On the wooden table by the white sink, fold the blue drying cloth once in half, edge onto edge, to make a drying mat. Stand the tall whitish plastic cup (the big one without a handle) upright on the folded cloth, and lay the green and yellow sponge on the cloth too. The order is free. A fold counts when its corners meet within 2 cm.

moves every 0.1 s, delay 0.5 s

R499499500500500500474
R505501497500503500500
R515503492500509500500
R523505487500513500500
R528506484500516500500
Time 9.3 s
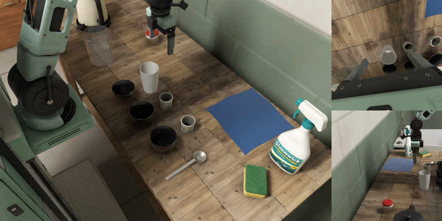C550 R496654454500600500556500417110e452542403

R531506483500518500500
R531506483500518499500
R531506484500518499500
R531507484500518500500
R531507483500518500500
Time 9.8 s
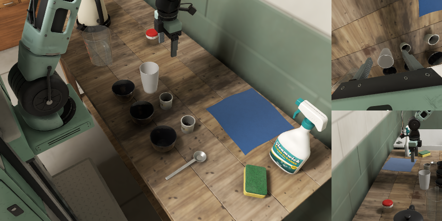C550 R503655450500600500544500410084e455543403

R530506483500517500500
R531506483500517499500
R531506483500518499500
R531506483500518500500
R531506483500517500500
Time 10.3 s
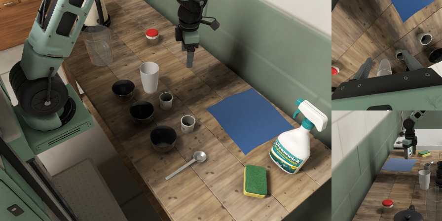C550 R522660440500600500508500400084e465549403

R530507484500517499500
R531506484500518499500
R531506484500518500500
R530506483500517500500
R530507483500518499500
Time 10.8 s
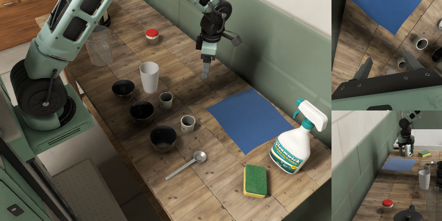C550 R538663431499600500478500403084e473555404

R531506483500518499500
R531506484500518499500
R531506483500517500500
R530506484500517500500
R531506483500518499500
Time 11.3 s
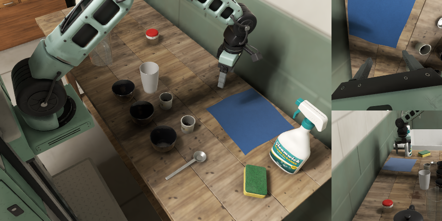C550 R555667422499600500447499415084e483565403

R526506486501516499500
R521505488500512499500
R513502493500508499500
R505500498
hold
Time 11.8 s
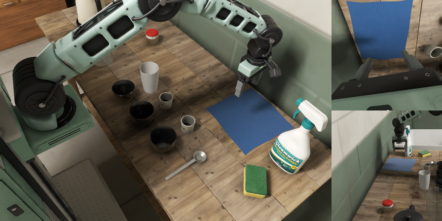C550 R575672412499600500420499441084e496581401

hold
R498498500
hold
R498501500
R498510500
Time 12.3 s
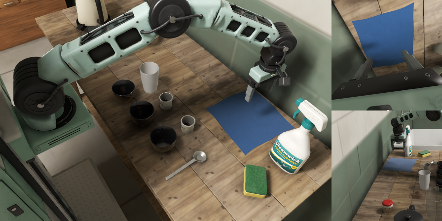C550 R581673409500600500413500451084e500588399

R498520501
R498531501
R497538501
R497538501
R498534501500500500500
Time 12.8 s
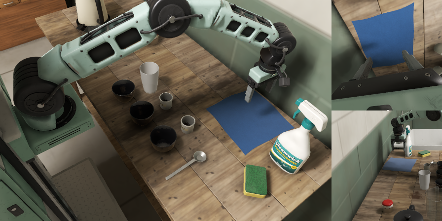C550 R581674409500600500413500451084e500588399

R499530500
R499525500
R499517500
R499511500
R499509500
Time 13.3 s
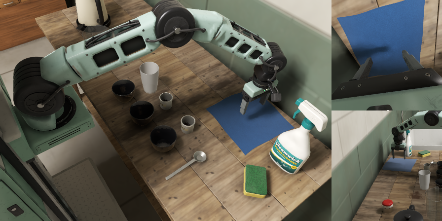C550 R580693409500600500413500451084e503596400

R499507500
R498506500
hold
hold
R498507500500500500490
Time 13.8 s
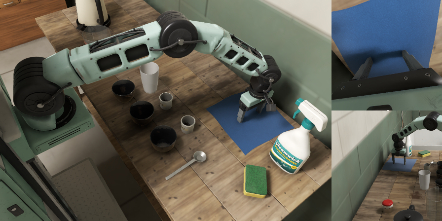C550 R580704409500600500413500451084e505604400

R498507500500500500490
R498506500500500500490
hold
R498507500500500500490
R498507500500500500490
R498507500500500500490
R498507500500500500490
R498507499500500500490
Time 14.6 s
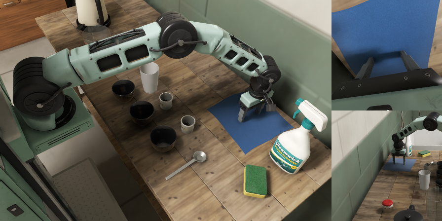C550 R580704409500600500413500451075e505605400

R498507499500500500490
R498507499500500500490
hold
R498507500500500500490
R498507500500500500490
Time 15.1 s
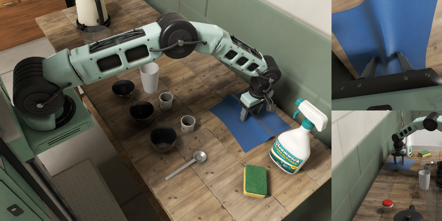C550 R581704409500600500413500451056e505605400

R498507500500500500490
R498507500500500500490
R497507500500500500496
hold
R498505500
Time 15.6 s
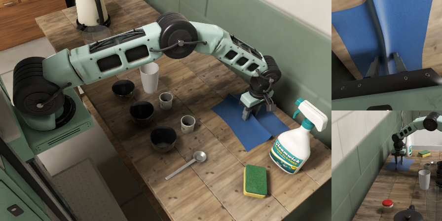C550 R581704409500600500413500451037e506605400

R498501500
R498497500
R498497500
R498497500
hold
hold
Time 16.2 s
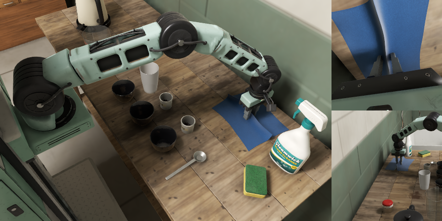C550 R581704409500600500413500451024e505605400

hold
hold
R498498500
hold
R498498500
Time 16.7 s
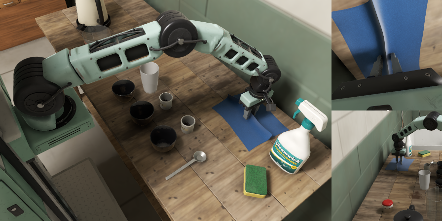C550 R580703409500600500413500451023e505604400

hold
hold
R499499500500500500477
hold
hold
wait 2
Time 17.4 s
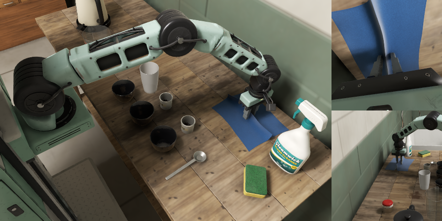C550 R580703409500600500413500451023e505603400

hold
R499498500
R508470505501504498500
R523427513503509496500
R512426508503511496500
R483466491501509498500
R463496480500507500500
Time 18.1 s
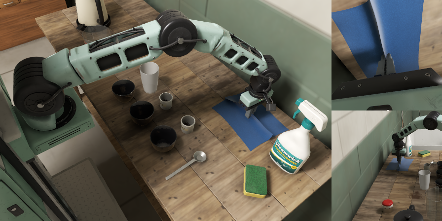C550 R580703409500600500413500451002e505604400

R457503477500506501500
R457504477501505500500
R455516475503503496500
R452531472505502492500
R454539474505499490500
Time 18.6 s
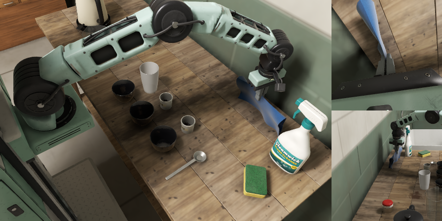C550 R583680410505600503407506463002e501589400

R463539480505495489500
R476531488503494491500
R489515494502496495500
hold
R499498500500500500500
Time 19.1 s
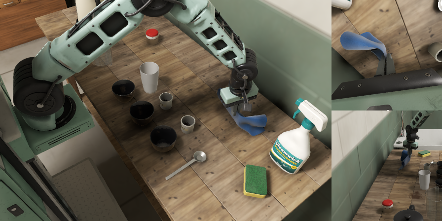C550 R559688397511599507405513471002e491570393

hold
hold
hold
hold
R499499500500500500520
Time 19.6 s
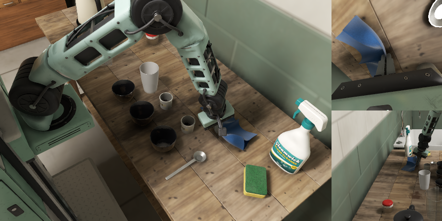C550 R548701391523597513410526465002e494570377

hold
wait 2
R497495499500499499500
R493487497499496499500
R490479495498493499500
R487472494498491499500
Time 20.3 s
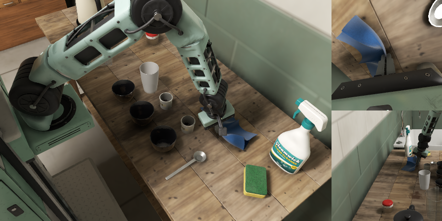C550 R548701391522597513410525465014e494570378

R486466495497491502500
R486462498495495507500
R487461501493499511500
R488461502492500513500e479486528
R490466502493500511500
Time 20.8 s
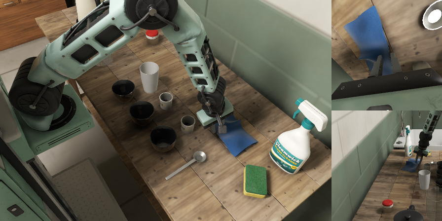C550 R546696390523597513412526460022e491565377

R493475501495500508500
R495485501497501505500
R497493501
R499497501499500501500
hold
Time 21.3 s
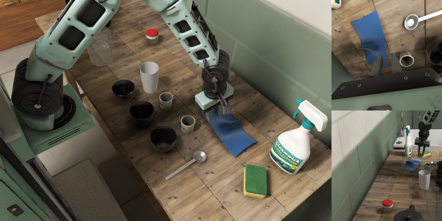C550 R539677389509599505413510451022e478554386

hold
R504508507500501500536
R510518515500503500500
R516527522500505500500
R519532526500506500500
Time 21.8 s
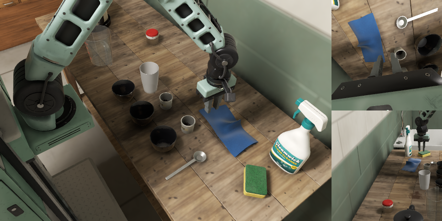C550 R538670390500600500413500451022e475552390

R520534527501506499500
R519532526501506499500
R514528520500505499500
R509522514500503500500
R505517507
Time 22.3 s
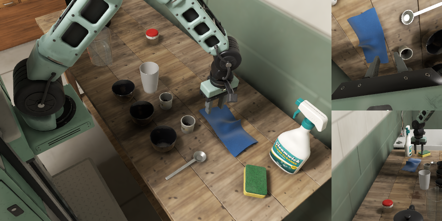C550 R543679397499600500410499456058e484562396

R502515503
R499515501500500499500
R499514501
R497512502
R495510504500498500500
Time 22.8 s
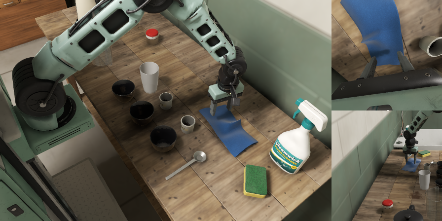C550 R551693407499600500407499463058e491574403

R491505510500496500500
R487501515500495500500
R484500517500495500500
R484499517500494500500
R484499518500494500500
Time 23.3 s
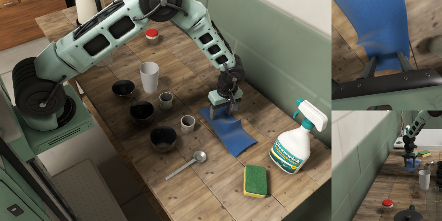C550 R552702408500600500407500463058e494581404

R484500518500494500500
R485500516500495500500
R487499514500495500500
R492499508
hold
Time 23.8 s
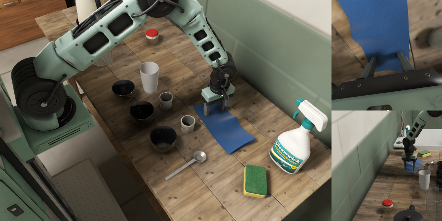C550 R546703415500600500410500456058e492579408

hold
hold
hold
hold
R499491500
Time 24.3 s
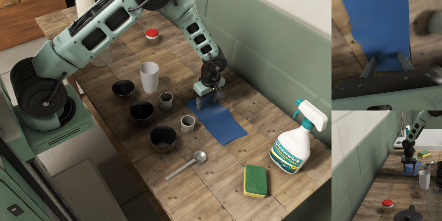C550 R540703423500600500415500448058e488577412

R499481500
R499472497
R500467494
R501467489
R501470486
R500477486
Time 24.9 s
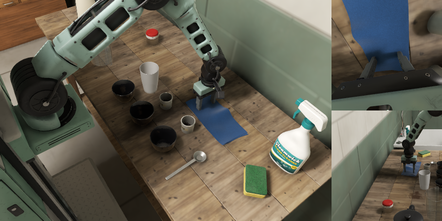C550 R540702423500600500415500448058e488576412

R500483490
R500491495
hold
hold
hold
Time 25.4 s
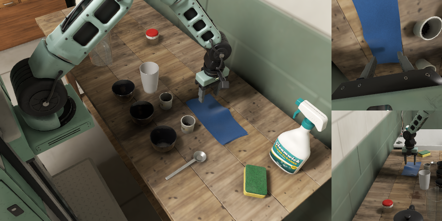C550 R540686419500600500415500448058e482566407

R503499489500503500526
R508500476500507500500
R513500464500510500500
R517500456500513500500
R519499451500514500500
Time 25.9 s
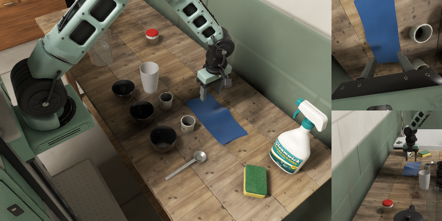C550 R541682416500600500415500448058e481563405

R519499449500515500500
R519500450500514500500
R518500449500514500500
R519500449500515499500
R519500450500515499500
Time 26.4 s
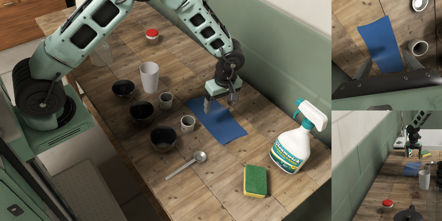C550 R548683399500600500407500464084e485565399

R519499450500514500500
R518499450500514500500
R518500452500514500500
R517500455500513499500
R513499466500510499500
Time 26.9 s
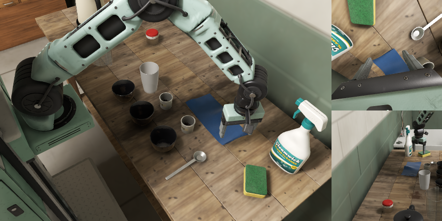C550 R558683371500600500400500490084e493570387

R508499477500507500500
R503499489
R500499496
R499498501499500499500
hold
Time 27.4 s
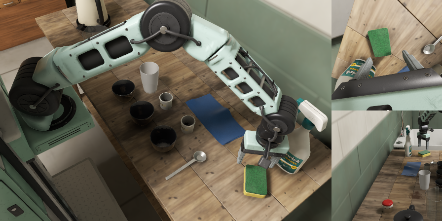C550 R569683344500600501401500517084e501581372

hold
R499507499
R500516499
R500523499
R500524500
